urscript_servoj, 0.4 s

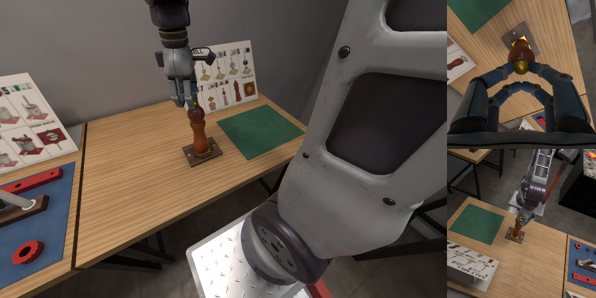R joints -8 2 115 0 63 -142, 704 57 233, 0 0 -100, -87 49 0, 20, tips 18 -18 147, 18 18 146, -18 6 142, -18 -6 142. Torso joints 355. Camera 299 153 483, 57 -31 -76, -48 -88 0
servoj([-0.1401, 0.0324, 2.0065, -0.0007, 1.1015, -2.4870])
rq_move(216)
set_thumb([0.018, -0.018, 0.147])
set_index([0.018, 0.018, 0.146])
set_middle([-0.018, 0.006, 0.142])
set_ring([-0.018, -0.006, 0.142])
set_torso([0.355])

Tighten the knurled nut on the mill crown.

servoj([-0.1294, 0.0407, 1.9991, -0.0016, 1.1012, -2.1836])
rq_move(245)
set_thumb([0.018, -0.003, 0.141])
set_index([0.018, -0.003, 0.138])
set_middle([-0.018, -0.002, 0.138])
set_ring([-0.018, 0.002, 0.138])
